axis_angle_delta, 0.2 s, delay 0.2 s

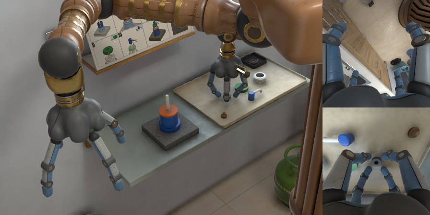R 578 158 31, 0 0 -100, 38 93 0, 47, tips 0 -33 179, 32 0 179, 0 34 179, -32 0 179. L -65 729 400, 0 0 -100, 57 -82 0, 195, tips 0 110 179, 110 0 179, 0 -110 179, -110 0 179. Camera -844 660 1107, 79 -12 -60, -21 -97 -8

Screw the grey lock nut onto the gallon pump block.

right position: 0.1 -0.1 -0.8; rotation: 0.52 -0.81 -0.29 0.1; gripper: 2.3; thumb: 0.0 1.1 -0.1; index: -1.1 0.0 -0.1; middle: 0.0 -1.2 -0.1; ring: 1.1 0.0 -0.1
left position: 0.0 0.0 0.0
